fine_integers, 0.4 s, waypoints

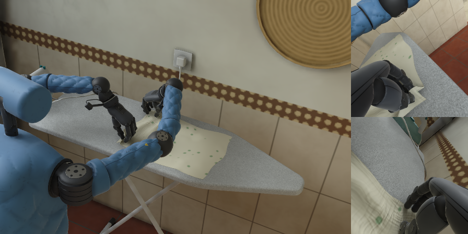R 741 -193 896, 22 2 -98, 18 98 6, 26, tips 17 28 122, 26 69 124, 6 74 124, -15 74 121. L 526 -169 896, 1 -1 -100, 0 100 -1, 0, tips 17 -50 121, 25 -67 123, 6 -61 125, -14 -60 121. Camera -645 -861 1930, 77 31 -56, 42 -91 7
74105,-19292,89581,2719,29132,579,2637,1702,2836,12169,2553,6878,12387,560,7369,12445,-1501,7404,12099,52645,-16874,89593,19,31359,-86,0,1687,-5017,12136,2536,-6692,12349,560,-6078,12478,-1376,-6034,12142

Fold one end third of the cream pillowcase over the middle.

74126,-19301,89044,2707,29173,496,4948,1649,1106,12414,2668,8045,12517,560,7431,12457,-1468,7440,12094,52581,-16839,89263,47,31413,-48,0,2484,-8801,9439,2407,-4582,11573,560,-4352,11749,-1395,-6041,12142
